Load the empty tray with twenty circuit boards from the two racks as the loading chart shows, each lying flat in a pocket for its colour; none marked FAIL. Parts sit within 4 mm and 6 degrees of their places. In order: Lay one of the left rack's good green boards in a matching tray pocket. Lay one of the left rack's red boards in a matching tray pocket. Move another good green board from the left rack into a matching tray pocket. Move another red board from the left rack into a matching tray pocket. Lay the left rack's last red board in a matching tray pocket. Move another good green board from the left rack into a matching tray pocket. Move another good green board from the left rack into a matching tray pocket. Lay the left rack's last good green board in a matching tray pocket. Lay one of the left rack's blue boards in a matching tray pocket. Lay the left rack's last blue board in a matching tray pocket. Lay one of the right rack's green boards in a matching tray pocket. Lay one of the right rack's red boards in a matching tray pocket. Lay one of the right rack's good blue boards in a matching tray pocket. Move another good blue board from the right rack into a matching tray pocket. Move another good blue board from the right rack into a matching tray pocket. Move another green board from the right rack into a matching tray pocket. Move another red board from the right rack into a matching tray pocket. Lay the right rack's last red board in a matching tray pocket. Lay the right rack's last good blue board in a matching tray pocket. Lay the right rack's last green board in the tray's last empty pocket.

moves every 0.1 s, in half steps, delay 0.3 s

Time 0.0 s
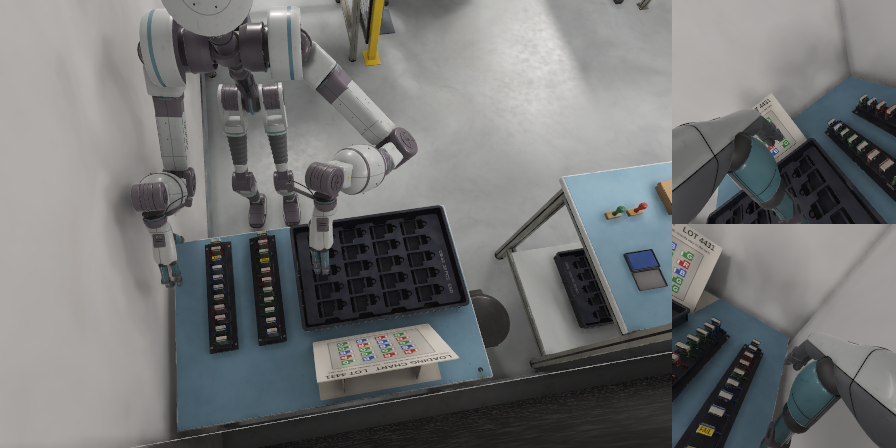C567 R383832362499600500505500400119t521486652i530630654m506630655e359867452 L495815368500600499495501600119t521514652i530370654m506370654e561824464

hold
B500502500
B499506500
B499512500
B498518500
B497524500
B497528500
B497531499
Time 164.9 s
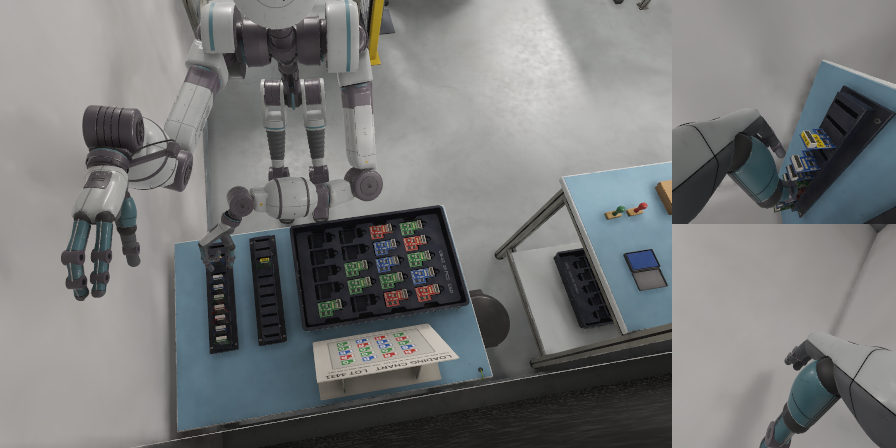C567 R417671303503559419503419441119t521486652i530630654m506630654e391762406 L406864368513569429598500518026t522474653i522410654m508446593e531846441

L502508498
hold
hold
hold
hold
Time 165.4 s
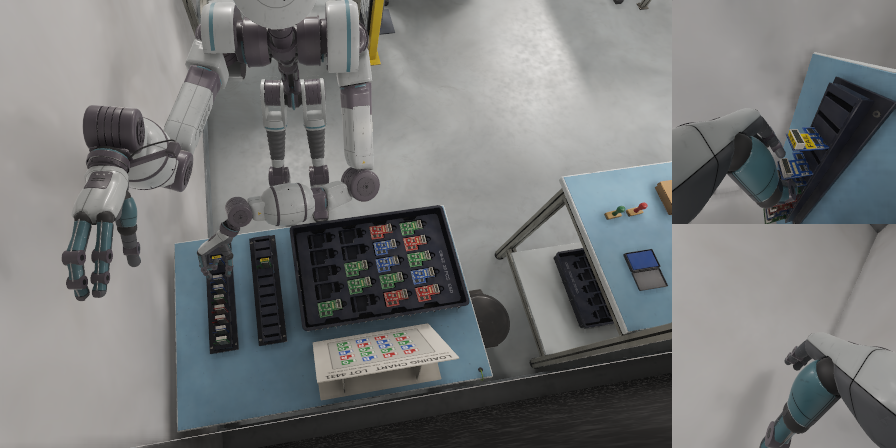C567 R417671303503559419503419441119t521486652i530630654m506630654e391762406 L405872364512569429599499516026t522474653i522410654m508446593e530847442

hold
L500500498t500497500i500502500
Lt500495500i500504500
hold
L498502500t499496500i500504500
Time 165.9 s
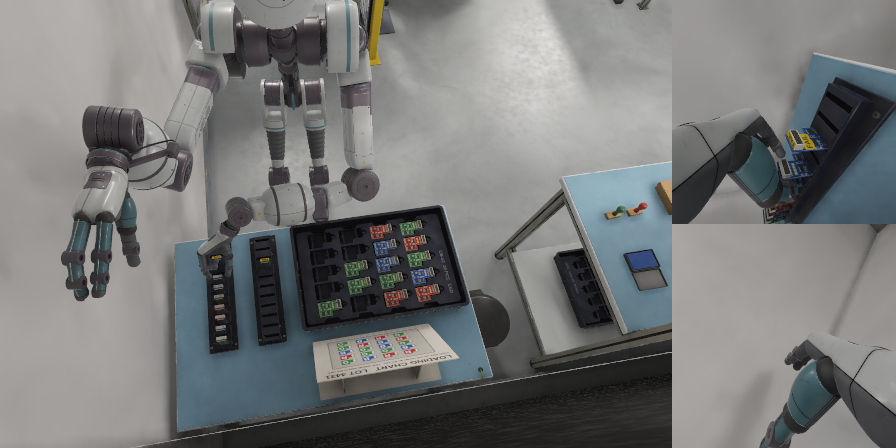C567 R417671303503559419503419441119t521486652i530630654m506630654e391762406 L405872364512569429599500516026t522474653i522410654m508446593e530847442

Lt499496500i500504500
L500500500t500496500
Lt500496500i500504500
Lt500496500i500504500
Lt500498500i500502500
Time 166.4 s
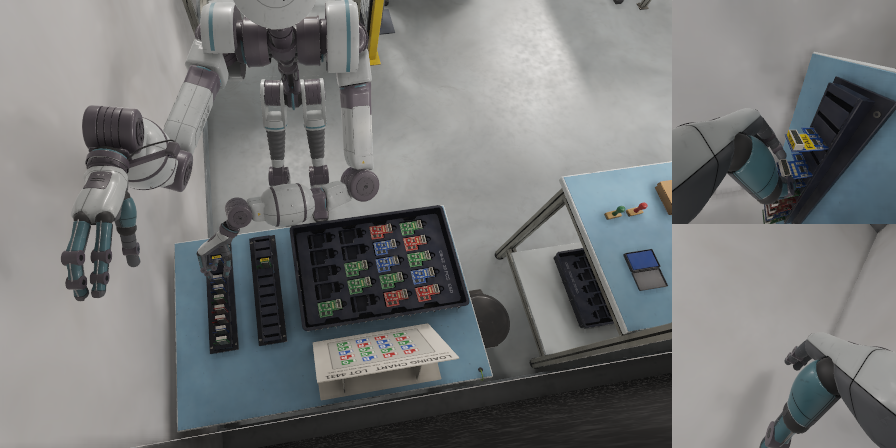C567 R417671303503559419503419441119t521486652i530630654m506630654e391763406 L404873364512569429599500516016t521467653i523415655m508446593e530847442

Lt501492498i501509498m500500497
L500492500t501485496i502515496m500501496
L500480500t502483495i503518495m500500496
L500458500t502481495i503519495m500500496
L500440500m500500496
L500416500m500500496
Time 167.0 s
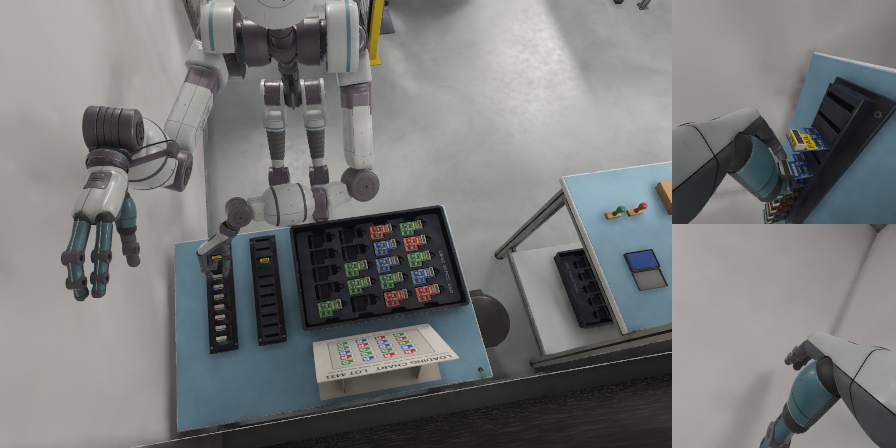C567 R417671303503559419503419441119t521486652i530630654m506630654e391763406 L404871364512569429599500516011t522464653i523418655m509446590e530847442

L504402499m500500496
L529404495503494505500e519464473
L559418491508488512500m500500496
L580446489513482517500
L590474487516478521500
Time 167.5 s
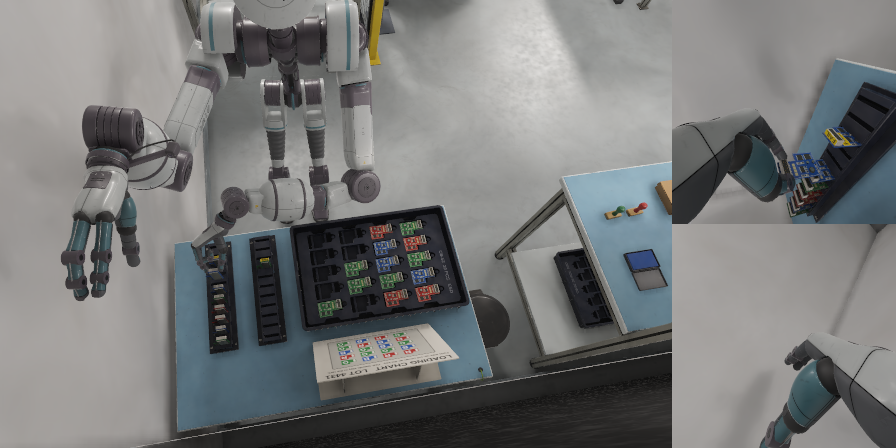C567 R417671303504559419503419441119t521486652i530630654m506630654e391762406 L407849364512570429599501517011t522463653i523418655m509446583e531839435

L594494485517474526500m500499498
L593500483517474526500
L591502483518474524500
L590502485518474524500
L592504485517474526500
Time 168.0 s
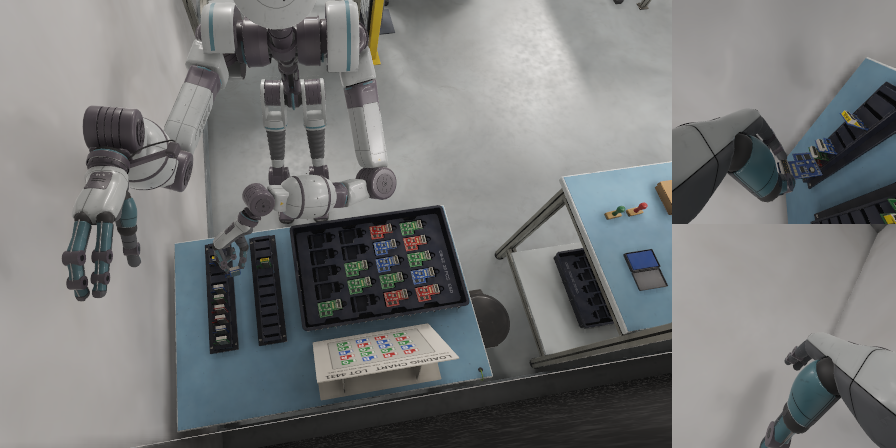C567 R417671303504559419503419441119t521486652i530630654m506630654e391763406 L428842361509580441592515535012t522463653i523418655m509445579e543841439

L592504485516474525500e555516541
L594506485518474524500e553512541
L592508485518476524500
L590510485518476524500
L590514485518474524500
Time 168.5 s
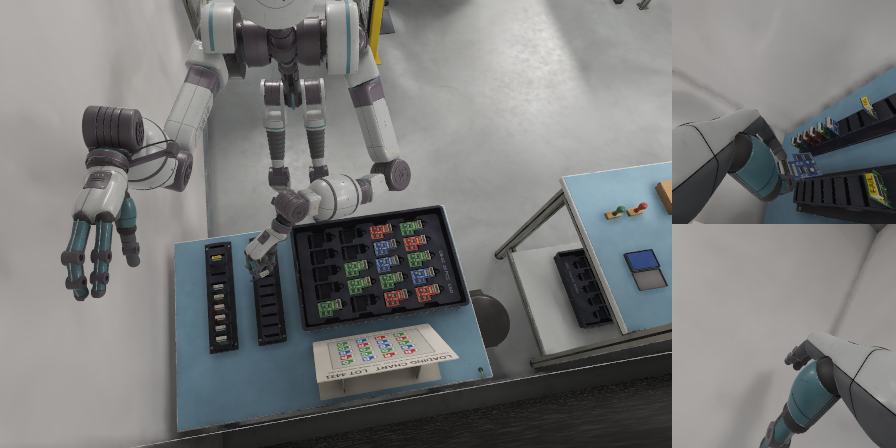C567 R417671303504559419503419441119t521486652i530630654m506630654e391763406 L452843358501590456576528558012t522463653i523418655m509445579e558847450

L592516485518474524500
L592518487516474525500
L592520487516474525500
L592522487518476524500
L590524485518476524500
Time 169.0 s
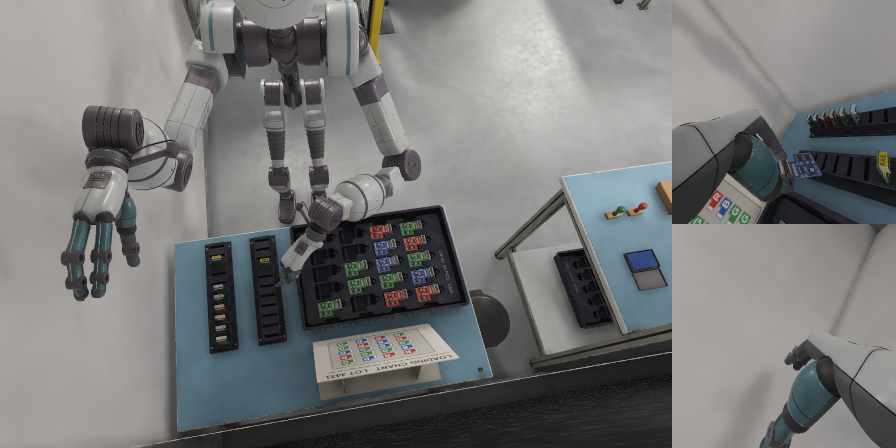C567 R417671303504559419503419441119t521486652i530630654m506630654e391763406 L476846354487595471553531579012t522463653i523418655m509445579e570851462

L590526487518474524500
L590528487518474524500
L590528487517476526500
L590530487517474526500
L590530489518474524500
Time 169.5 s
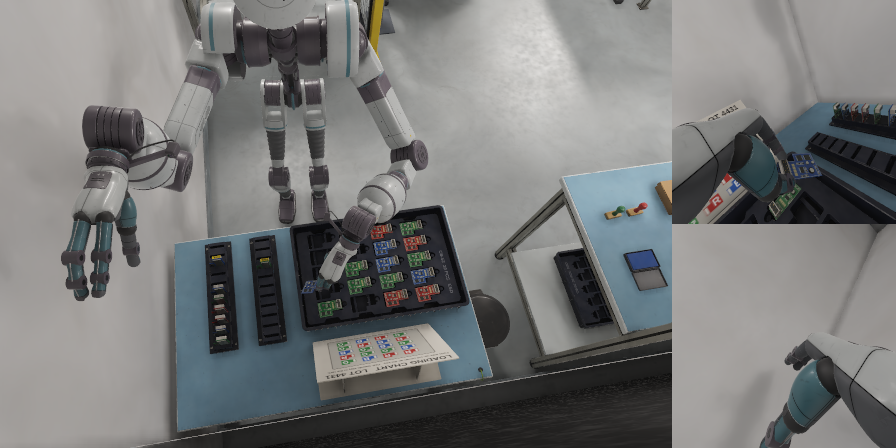C567 R417671303504559419503419441119t521486652i530630654m506630654e391763406 L500853352470594482526526593012t522463653i523418655m509445579e578853474

L587532490518474524500
L588532488516476523500
L590536489516476523500
L592536487516476521500
L581534489513482517500
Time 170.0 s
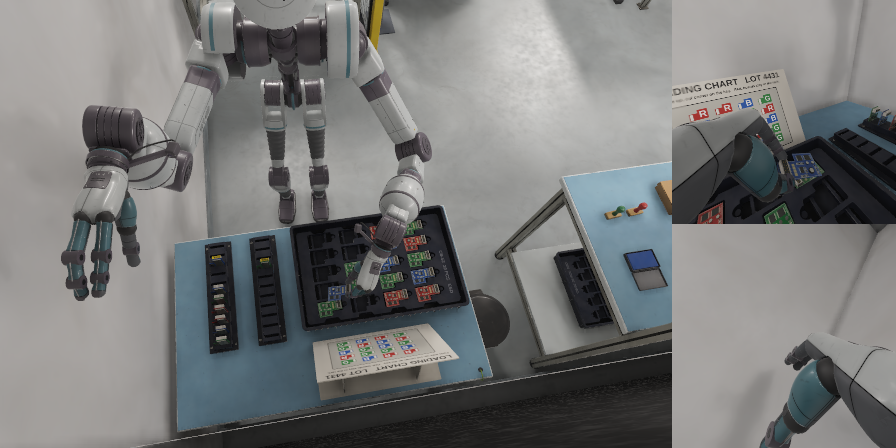C567 R417671303503559419503419441119t521486652i530630654m506630654e391762406 L523860349452587488499513599012t522463653i523418655m509445579e583855483

L567526492506490509500
L542518496
L523510498500498500500
hold
hold
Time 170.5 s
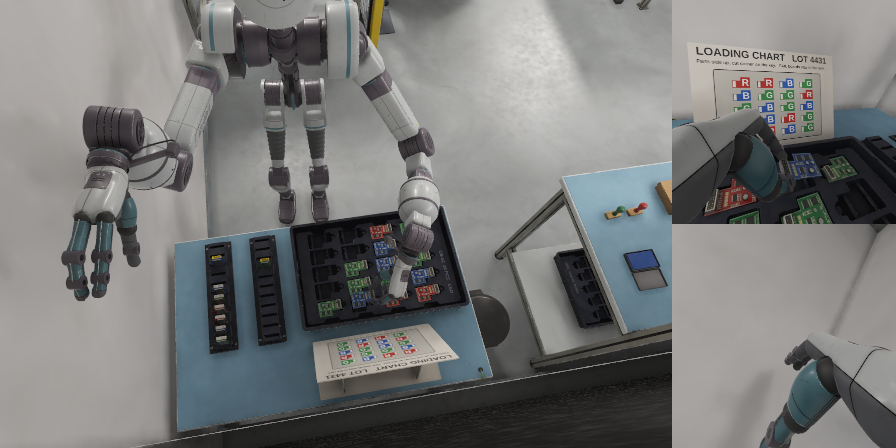C567 R417671303503559419503419441119t521486652i530630654m506630654e391762406 L544868346441580489483501599012t521463653i523418655m509445579e586855488

hold
hold
hold
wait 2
L500514500
L500528500502500502500
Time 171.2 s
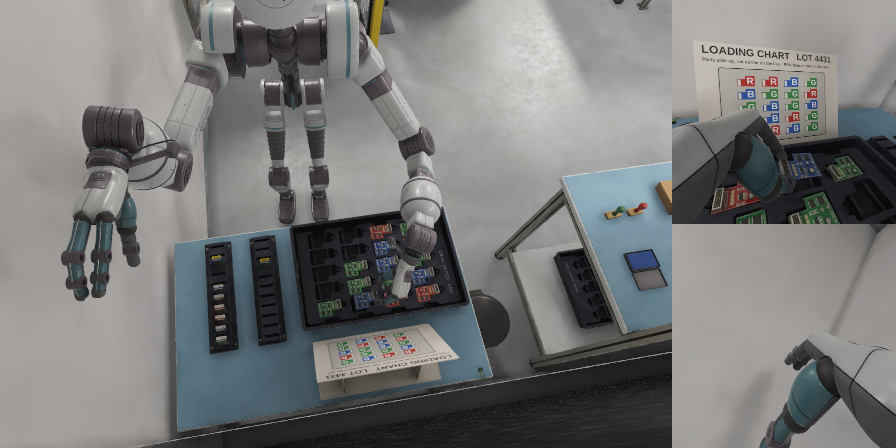C567 R417671303503559419503419441119t521486652i530630654m506630654e391763406 L545869346441580488483501598012t521463653i523418655m509445579e587855489

L496540501
L492542500502500502500
L492534498
L494516499
L498504500
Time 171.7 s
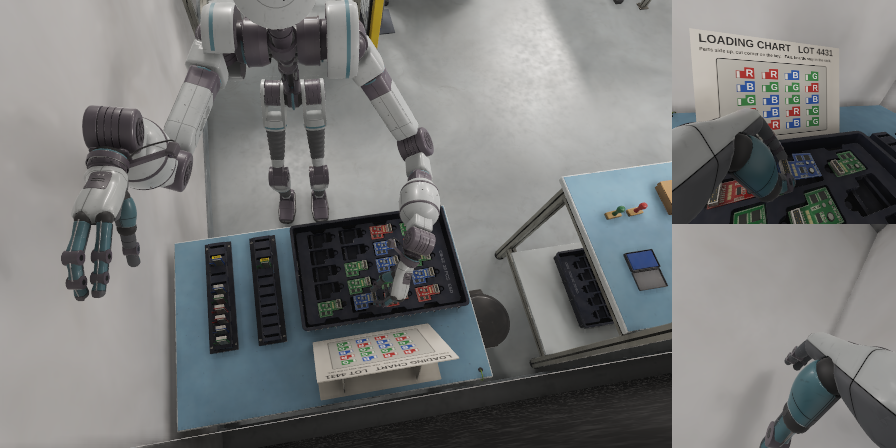C567 R417671303503559419503419441119t521486652i530630654m506630654e391763406 L545875346440579489483500598012t521463653i523418655m509445579e585856489

hold
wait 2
L500502500t501491498i501509498
Lt501500500i500501500
L500502500t500501500i500499500
hold
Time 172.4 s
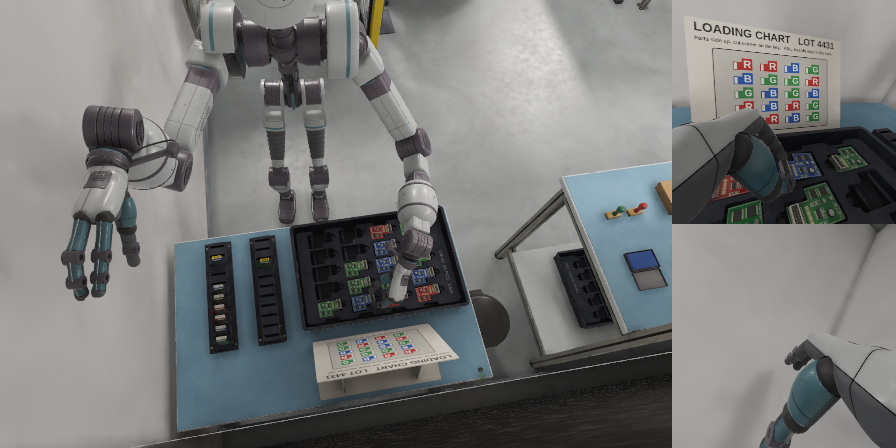C567 R417671303503559419503419441119t521486652i530630654m506630654e391763406 L544879346440579489483500598012t521463653i523418655m509445579e584858490

L500498500t500500499i500499500
L500492500t500501500
L500482500t500505500i500496500m500500501
L498468500t500510500i499492499m500501507
L485446501496502497500t500508500i499494500m500502509
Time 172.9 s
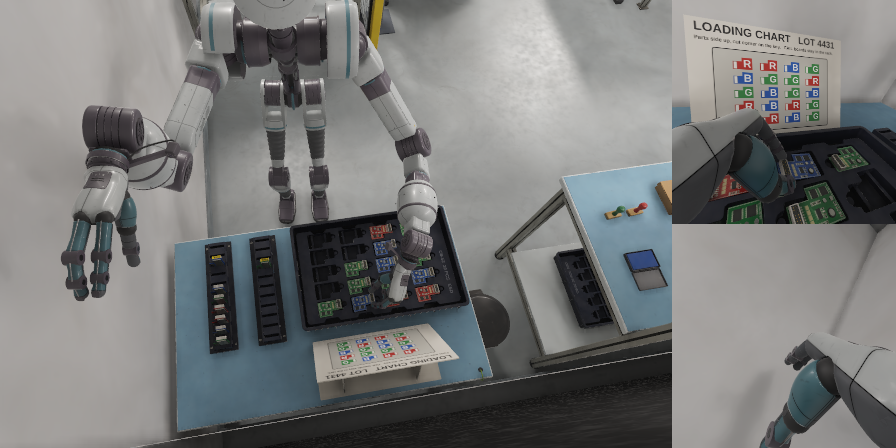C567 R417671303503559419503419441119t521486652i530630654m506630654e391763406 L543879346440579489483500598015t522465653i523416655m509445579e584858490

L467432502493506493500t500504500i499498500m500501509
L435442508489512484500i500501500m500499507
L408460511484516475500
L394478512483518472500
L394486510481518472500m500500501
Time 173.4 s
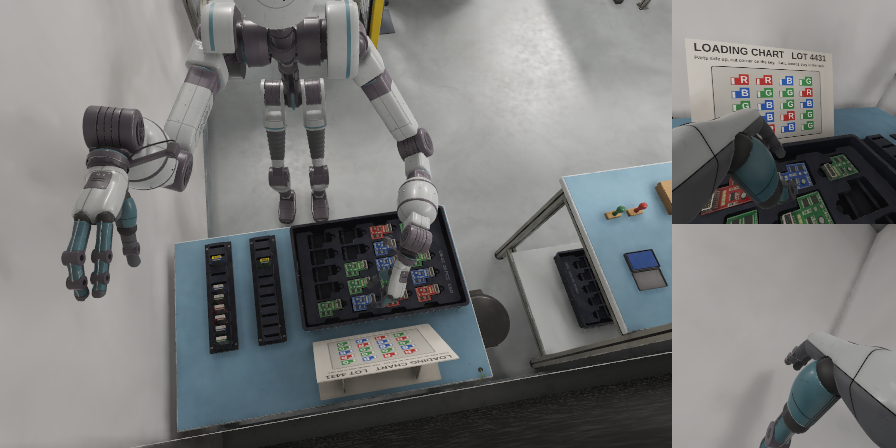C567 R417671303503559419503419441119t521486652i530630654m506630654e391762406 L540868346441580488484503599026t521474653i522409655m509447588e585856488

L396492513481520470500m500500501
L398494513483520470500
L398494513485522473500
L400496511485522473500
L400496511483522470500
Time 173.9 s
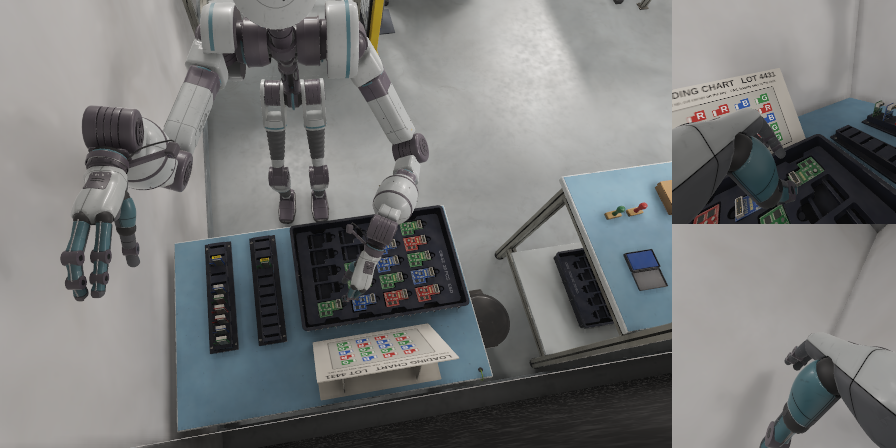C567 R417671303503559419503419441119t521486652i530630654m506630654e391763406 L515862349461591482503520598026t521474653i522410655m509446592e580858484

L402496512483522470500
L402496514485524473500
L406496513487524473500
L406496511487526473500
L408496511487526473500
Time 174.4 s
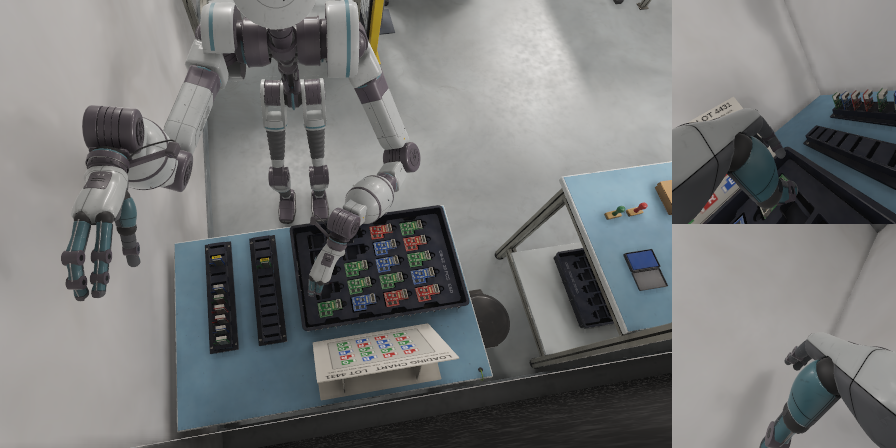C567 R417671303503559419503419441119t521486652i530630654m506630654e391762406 L489862352483595474529530591026t521474653i522410655m509446592e571859475

L410498513486526475500
L412498514486526475500
L412496512486526475500e468482455
L414496512486528475500
L417498510486528475500
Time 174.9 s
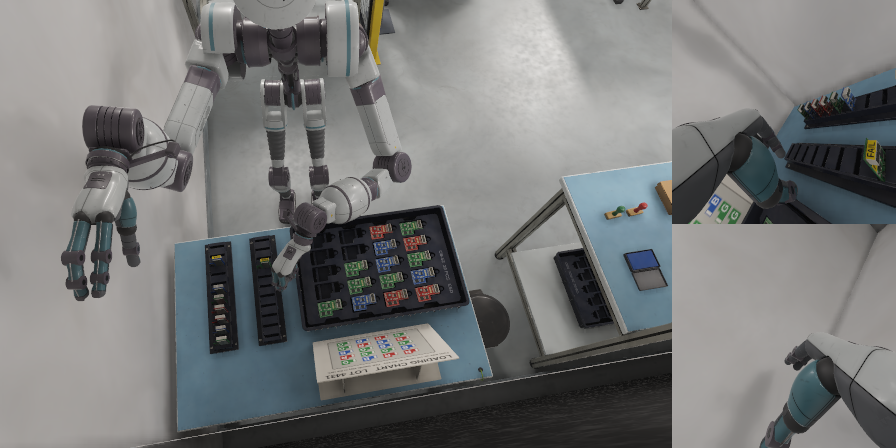C567 R417671303503559419503419441119t521486652i530630654m506630654e391762406 L465861354500593464556530577026t521474653i522410655m509446592e561857464

L417500510486528477500
L418498513486528477500
L418498513486528477500
L420498511486530477500
L420500511488530477500
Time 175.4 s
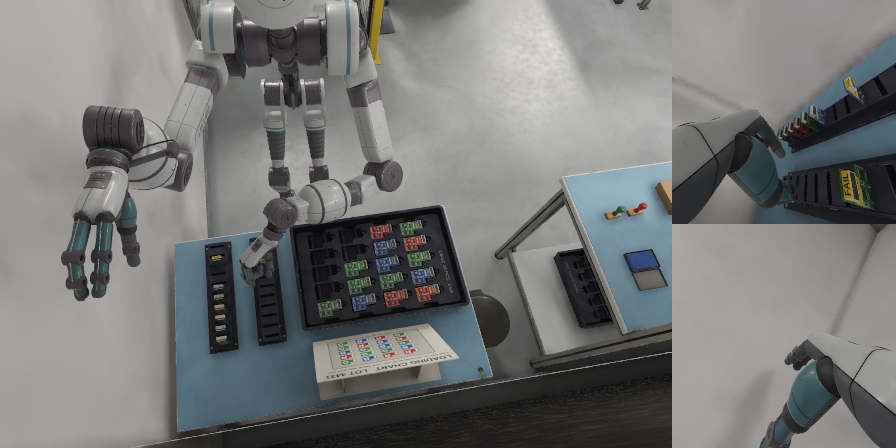C567 R417671303503559419503419441119t521486652i530630654m506630654e391763406 L442860357511586450580522556026t521474653i522410655m509446592e551852453

L423502510488530479500
L421510507486528479500e458470463
L421526499487524481500
L424542492490520486500
L452552485495514493500
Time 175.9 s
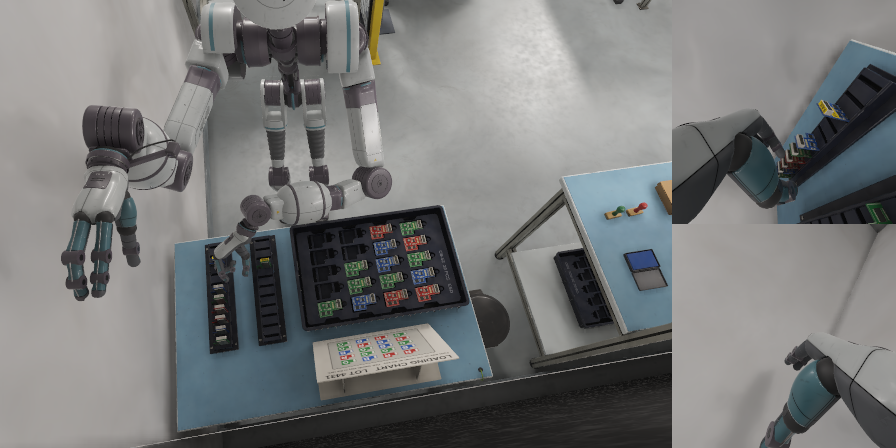C567 R417671303503559419503419441119t521486652i530630654m506630654e391762406 L421859359514576436595509531026t521474653i522410655m509446592e540846443

L483550481
L501536484
L503518493
L502506498
L500502500500500500500
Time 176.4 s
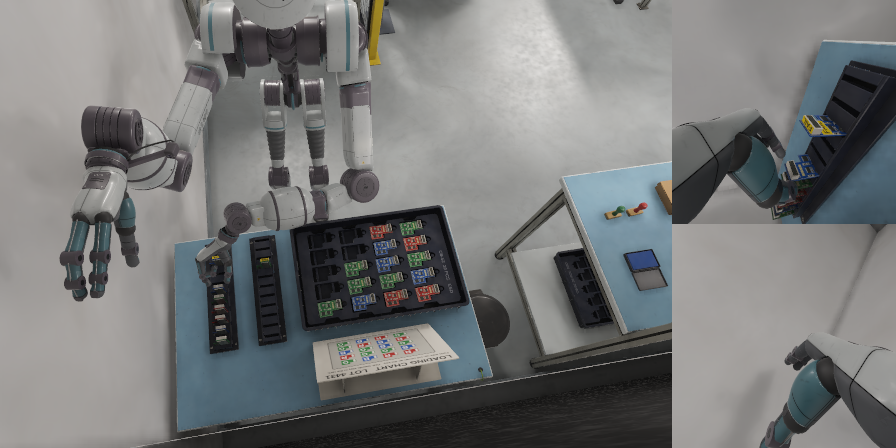C567 R416671303503559419502419441119t521486652i530630654m506630654e391763406 L405870356512569429599499516026t521474653i522410655m509446593e529844438

hold
hold
hold
hold
hold
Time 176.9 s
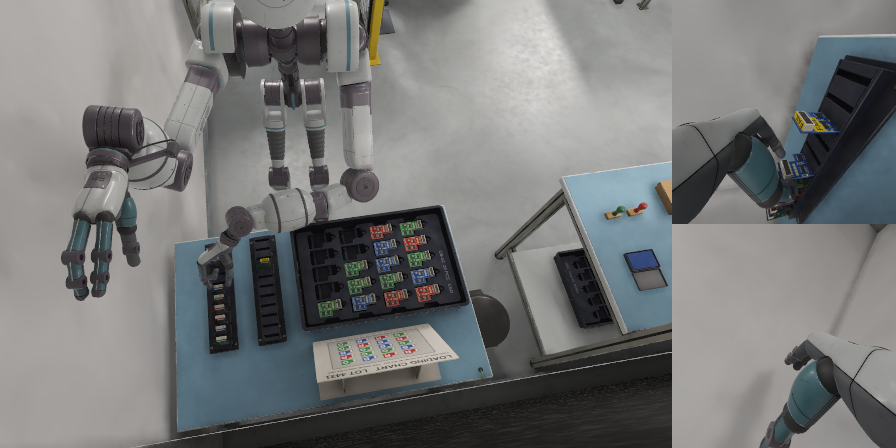C567 R417671303503559419503419441119t521486652i530630654m506630654e391762406 L406872355512569429599500516026t521474653i522410655m509446593e529844439

hold
L502502500t500498500i500501500
L502504498t500495500i500505500
L502504498t500495500
Lt500496500i501505500
Lt500496500i501505500
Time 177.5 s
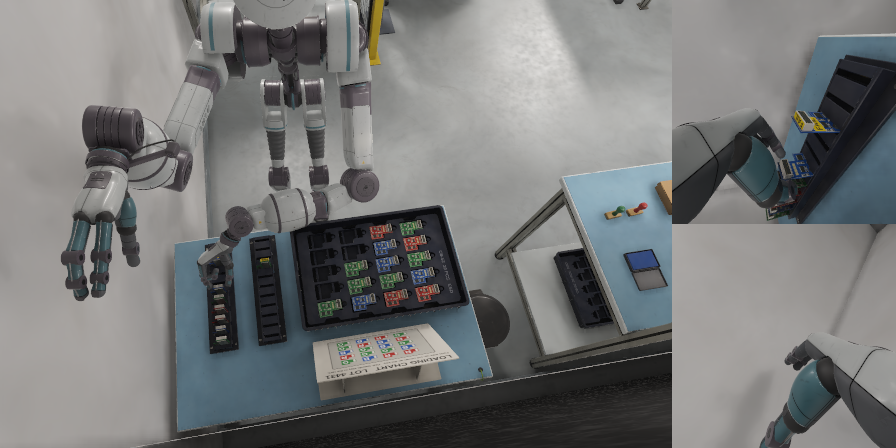C567 R417671303503559419503419441119t521486652i530630654m506630654e391762406 L406872355512569429599500516025t521473653i522410655m509446593e529844439

Lt500496500
Lt500496500i500505500
Lt500496500i499500500
Lt500495499i500506499m500500499
L502498500t501488497i502513497m500500496
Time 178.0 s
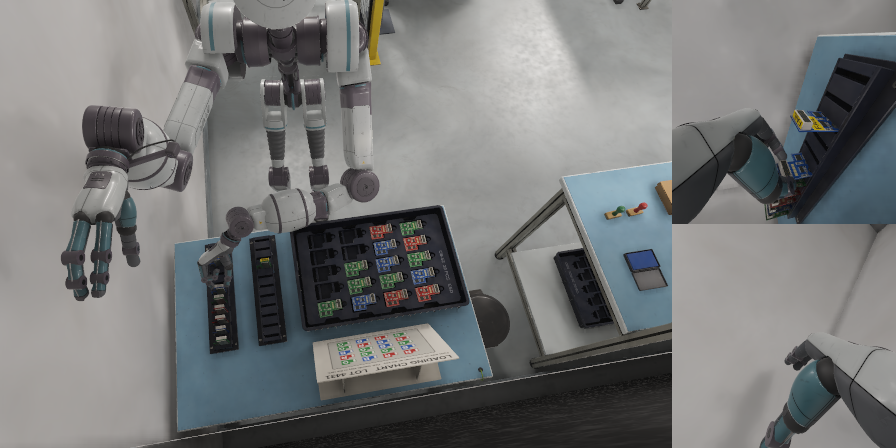C567 R417671303503559419503419441119t521486652i530630654m506630654e391762406 L406873355512569429599500516015t522467653i523417655m509446593e529844439

L502492500t501483495i503520494
L500480500i503518494m500500496
L500460500t501482495i503520494m500500496
L500440500m500500496
L500418500m500500496
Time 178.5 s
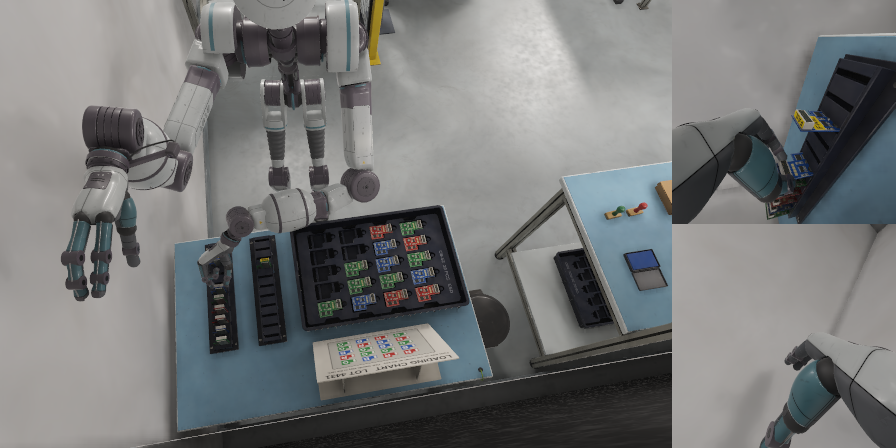C567 R417671303503559419503419441119t521486652i530630654m506630654e391763406 L406871355512569429599500516012t522465653i523419655m509445589e530844439

L504402503e504458468
L526404513505494505500m500500496e523466478
L553416522508488512500
L574446528513482517500t503481495i503518495m500500497
L583474532516478521500m500499498
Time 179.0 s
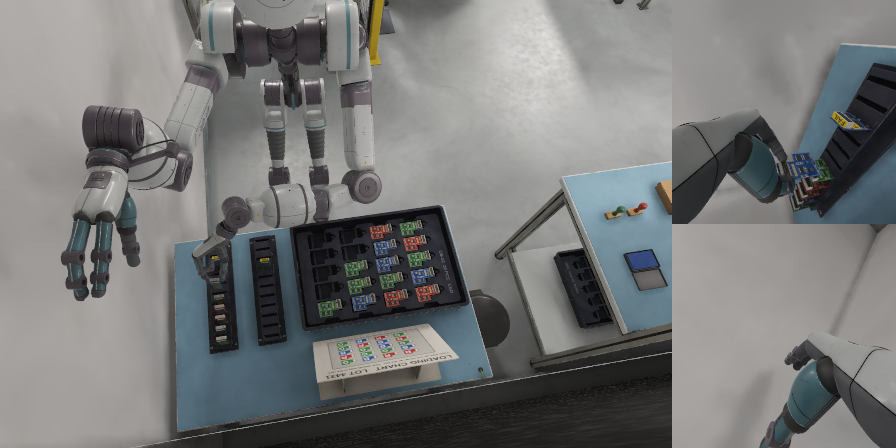C567 R417671303503559419503419441119t521486652i530630654m506630654e391762406 L407851356511569429599500516012t521465653i523419654m509445583e530838434

L585494533518474524500
L583500532517472526500
L583502532517474526500
L585504533520474524500
L585504533520474524500
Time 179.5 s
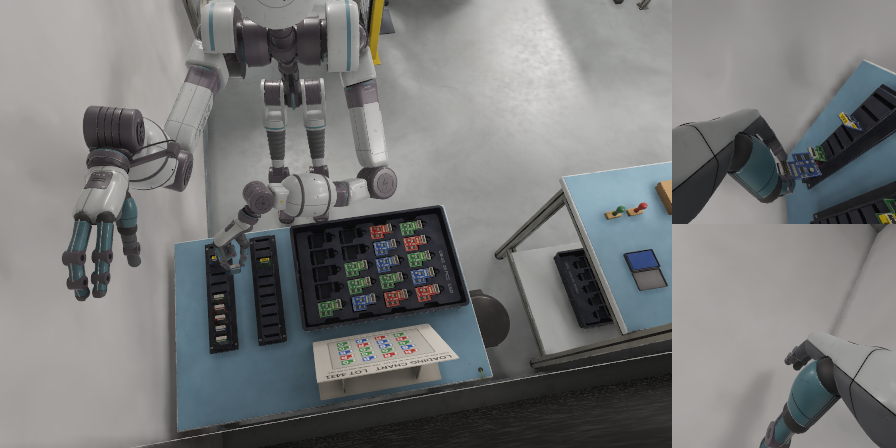C567 R417671303504559419503419441119t521486652i530630654m506630654e391763406 L427842364509580441593515535013t521465653i523419655m509444579e544841439

L585506533517474526500e558530560
L585510533518474524500e559528564
L585510533518474524500e554526569
L583510532518474524500e553524573
L585516533520474524500
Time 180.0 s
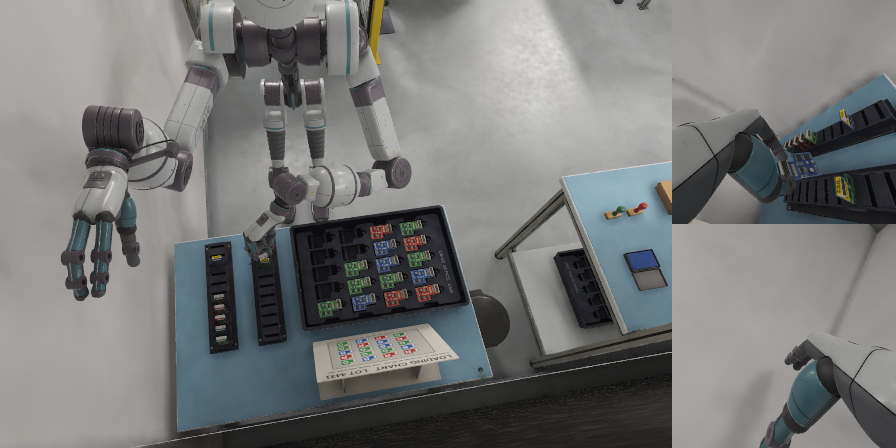C567 R417671303504559419503419441119t521486652i530630654m506630654e391763406 L449843374500590456577528558013t521465653i523419655m509444579e560850455

L585520533520474524500
L583520532517474526500
L583522532517474526500
L583522532518474524500
L583524532518474524500
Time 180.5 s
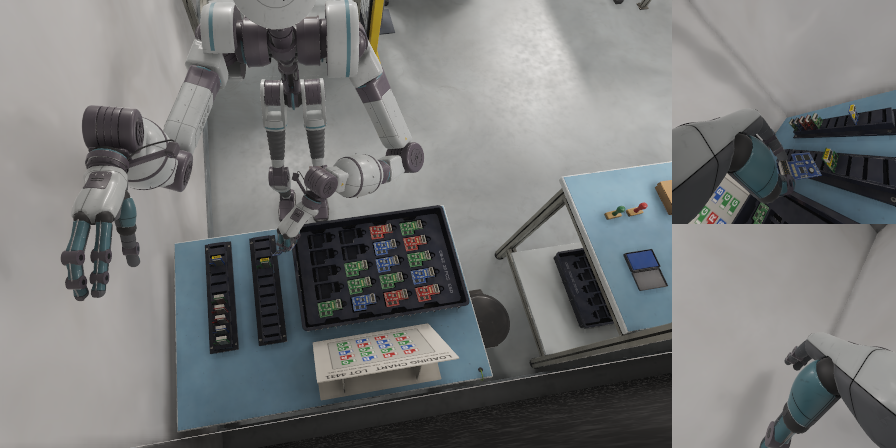C567 R417671303504559419503419441119t521486652i530630654m506630654e391763406 L471847383487595471554532578013t521465653i523419655m509444579e574857475

L581526532518474524500
L581528532518476524500
L581530532518476524500
L581532532518474524500
L581532534518474524500
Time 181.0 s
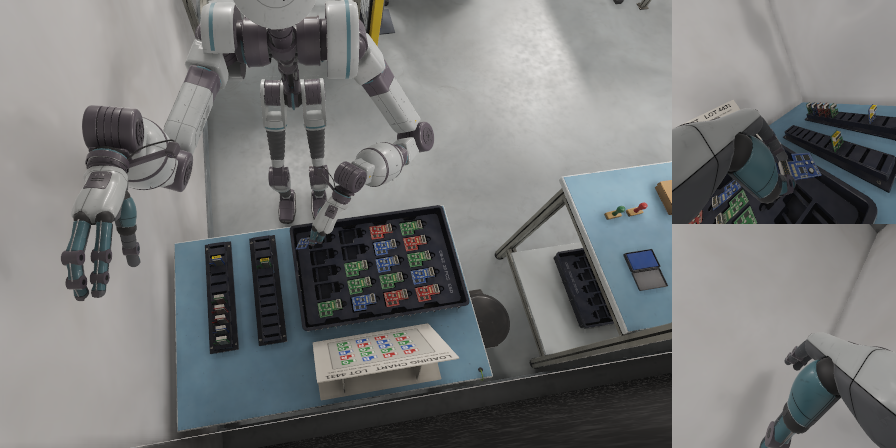C567 R417671303504559419503419441119t521486652i530630654m506630654e391763406 L493853392470594481526527593013t521465653i523419655m509444579e587859500

L581534534518476524500
L581534532518476524500
L581536534518474524500
L581538534516476523500
L573536532513484517500
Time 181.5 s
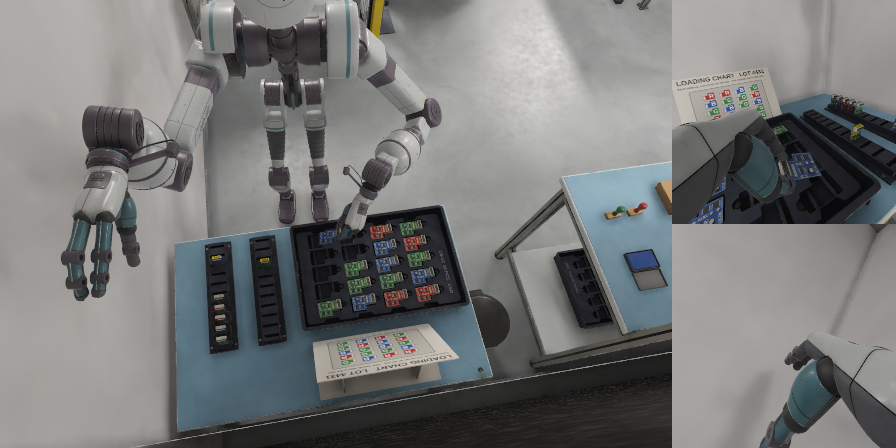C567 R417671303504559419503419441119t521486652i530630654m506630654e391763406 L514861402452587487499514599013t521465653i523419655m509444579e596856525

L562530526508490510500
L540518516
L519510508
Lt504481495m500500499
L502502500
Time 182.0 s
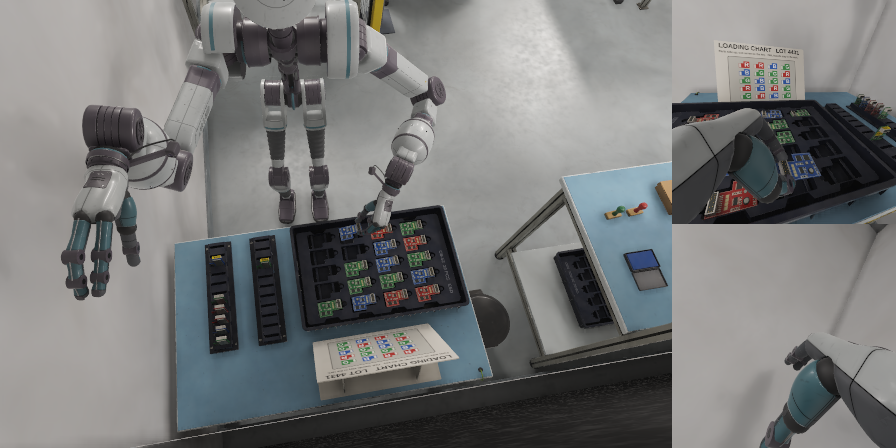C567 R417671303504559419503419441119t521486652i530630654m506630654e391762406 L533869410441580488482501598013t521465653i523419655m509444579e601850547

hold
hold
hold
hold
hold
L498514500502502502500
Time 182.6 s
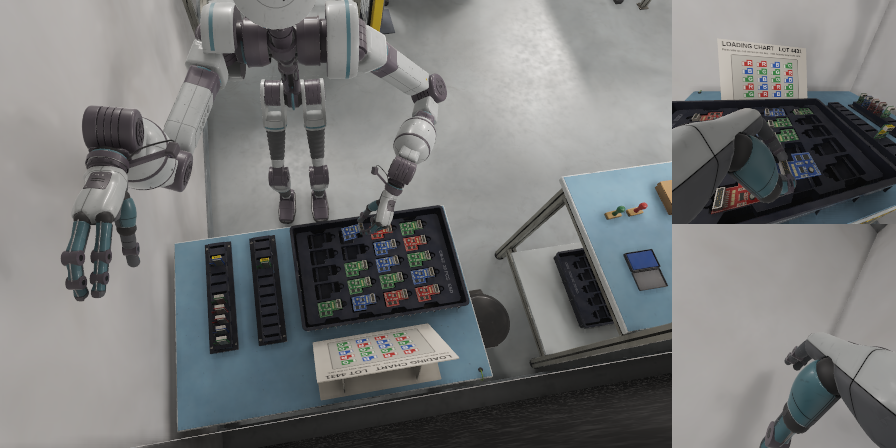C567 R417671303503559419503419441119t521486652i530630654m506630654e391763406 L534870410441580488482501598013t522465653i523419655m509444578e602849549

L496528499502506502500
L494538499502506502500
L493542497501506504500
L492534498
L494518499
hold
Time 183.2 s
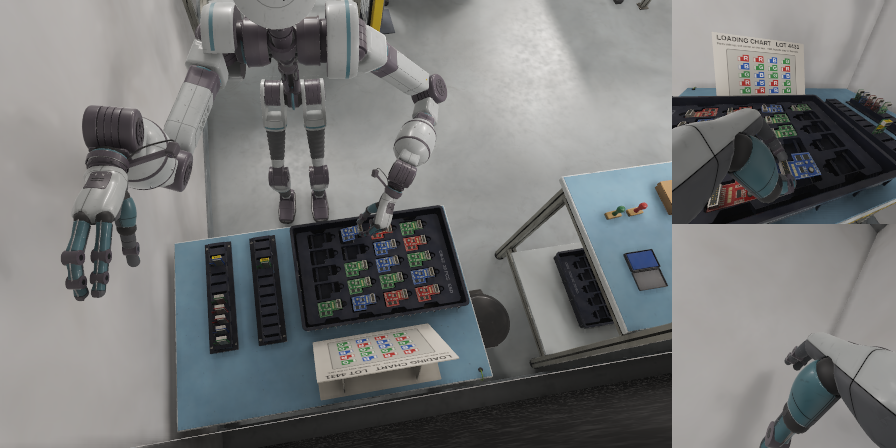C567 R417671303503559419503419441119t521486652i530630654m506630654e391762406 L533875410440579491485500599013t522465653i523419655m509444578e602849548

hold
hold
hold
L500502498t502486496i502514496
Lt501495499i501505499
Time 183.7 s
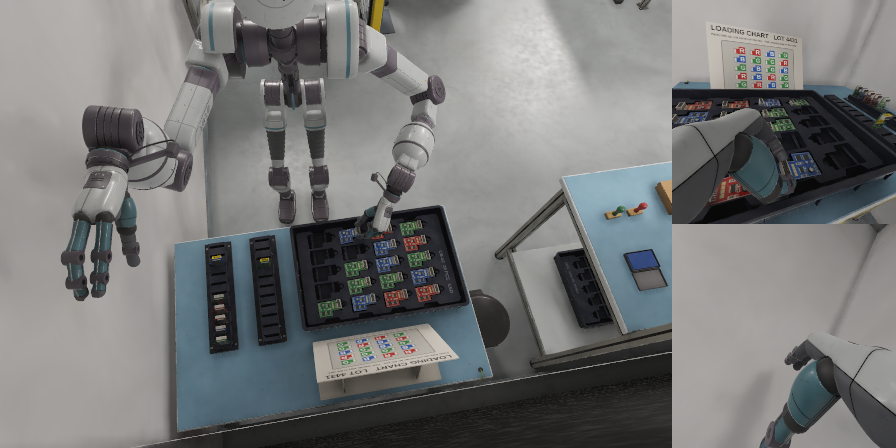C567 R417671303503559419503419441119t521486652i530630654m506630654e391762406 L532880410438578492487500599013t522465653i523419655m509444578e601850548

Lt500501500i500499500
L500500498
L501498496t500501500
L501494494i500499500
L501482496t500503500i499497500
L498470498t500507500i499493500m500501504
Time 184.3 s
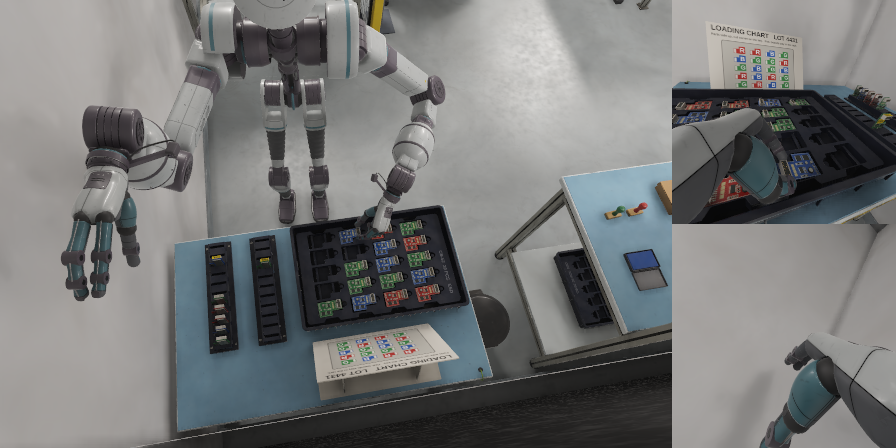C567 R417671303503559419503419441119t521486652i530630654m506630654e391762406 L532880410438578492487500599016t522466653i523417655m509444578e600850548

L487448493499502496500t500507500m500501507
L472432488496506491500m500500507
L444440475489510484500t500501500m500500508
L417460464484514477500m500500507
L402476459481518472500m500500506e458544409
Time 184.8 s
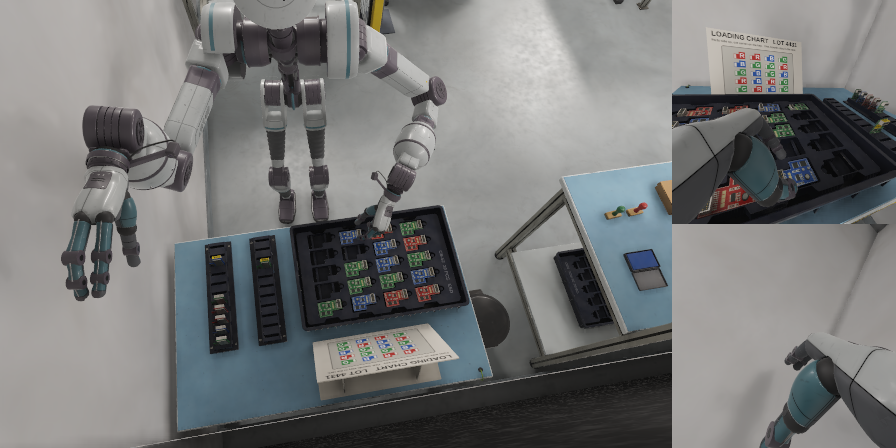C567 R417671303503559419503419441119t521486652i530630654m506630654e391763406 L531873408439579492487500599024t522473653i522411655m509445582e602850545

L402484459481520472500
L404490461481520472500
L406492462481520472500
L408494462481520472500
L408494462481520472500
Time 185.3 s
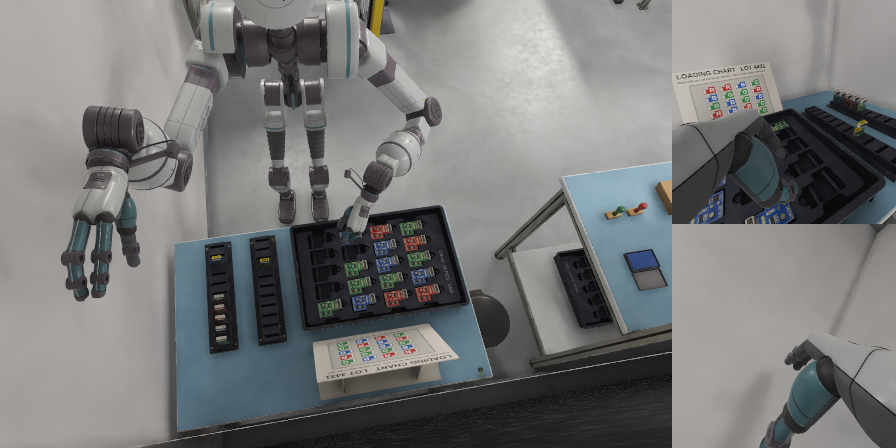C567 R417671303503559419503419441119t521486652i530630654m506630654e391763406 L511863399456589488503515599026t522474653i522410655m509445592e595857524

L408494462483520472500
L409494462485522473500
L411494465485524473500
L413496465483524472500
L413496465483524474500
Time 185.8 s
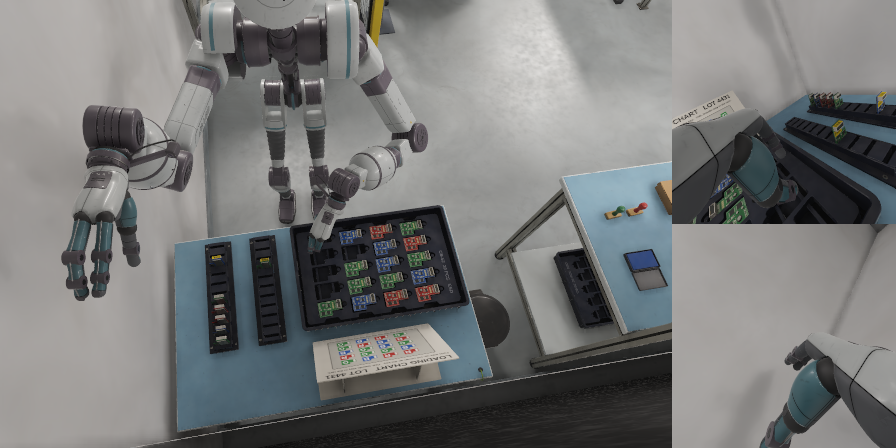C567 R417671303503559419503419441119t521486652i530630654m506630654e391762406 L487862388478595478526527593026t522474653i522410655m509445593e580864500

L415496465484524475500
L417496468484524475500
L419496468484526475500
L421496468486528475500e459474427
L421496468486528477500e461470429
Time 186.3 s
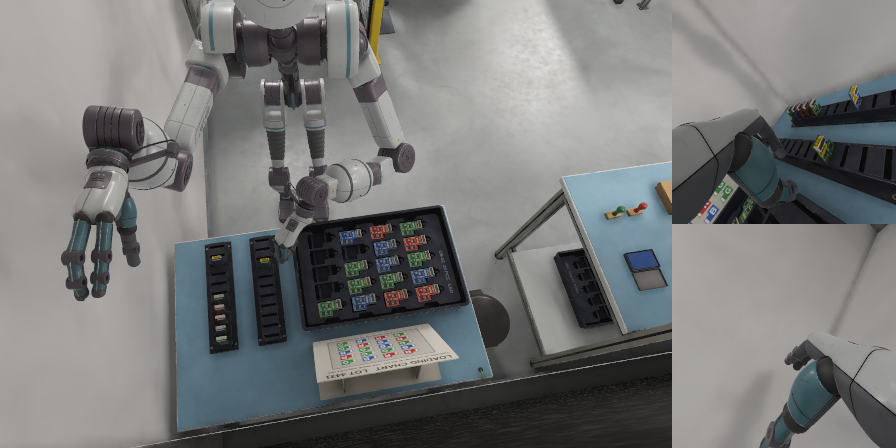C567 R417671303503559419503419441119t521486652i530630654m506630654e391762406 L464861378497594467553530580026t522474653i522410655m509445593e566863478

L422498469486526477500
L424498469486526477500
L424498469486528477500
L426498470484530479500
L428498470484530479500
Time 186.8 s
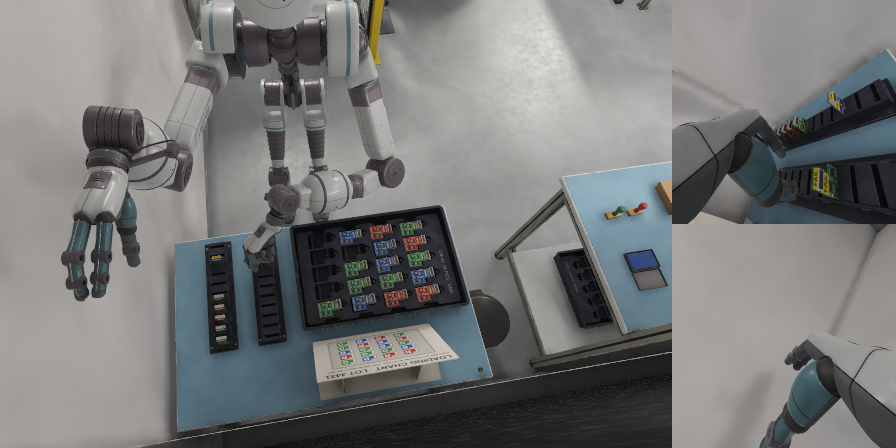C567 R417671303503559419503419441119t521486652i530630654m506630654e391763406 L443860369509588454576523560026t522474653i522410655m509445593e553856459

L428500470486528479500
L429504468486528479500
L431512466486528479500e460458452
L433526459487526483500
L440540452490522488500
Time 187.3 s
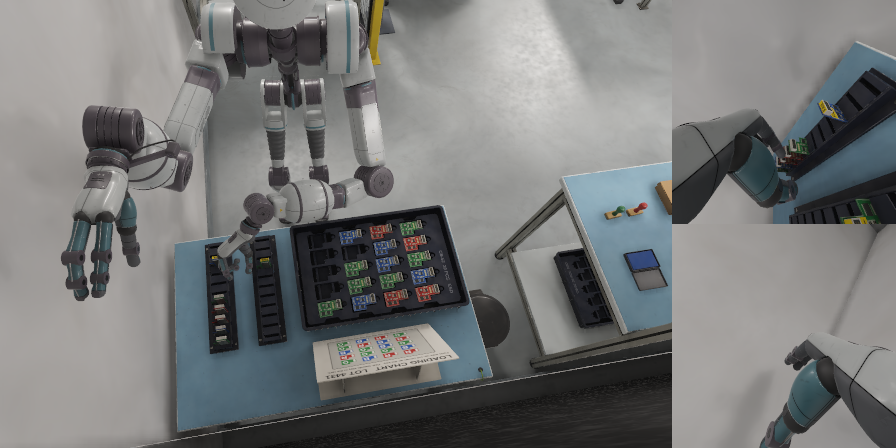C567 R417671303503559419503419441119t521486652i530630654m506630654e391762406 L424859360514578439593511536026t522474653i522410655m509445593e541847444

L463550458495512493500
L487550471
L501536484500502502500
L503518493
hold
